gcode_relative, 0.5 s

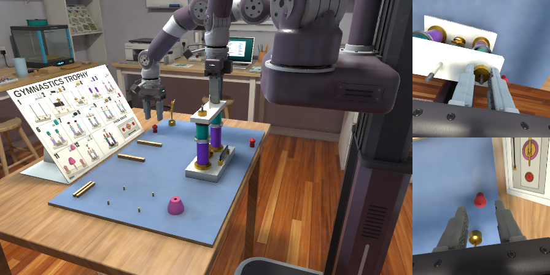R 602 -187 75, 0 0 -100, 100 -1 0, 42. L 309 -69 212, 0 0 -100, 5 -100 1, 24. Base. Camera 40 790 471, 30 -86 -40, -94 -33 0

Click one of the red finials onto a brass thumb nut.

T2 G91 G1 X-0.2 Y-0.2 Z-1.1 A0.2 B0.4 C-15.6 S0.3
